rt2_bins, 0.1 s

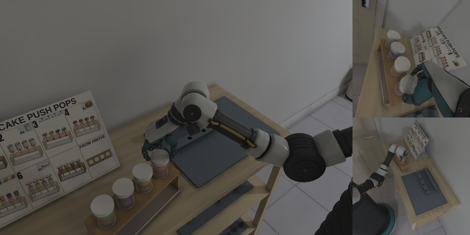R 642 -101 185, -3 4 -100, 92 39 -2, 37, tips 15 11 124, 16 81 125, 6 45 63, -10 43 56, -22 42 51. Base. Camera 436 407 803, 22 -73 -65, -96 -30 1

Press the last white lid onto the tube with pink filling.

0 128 128 128 128 128 128 119 128 125 128 128 133 128 128 127 131 128 127 131 128 128 130 128 128 128
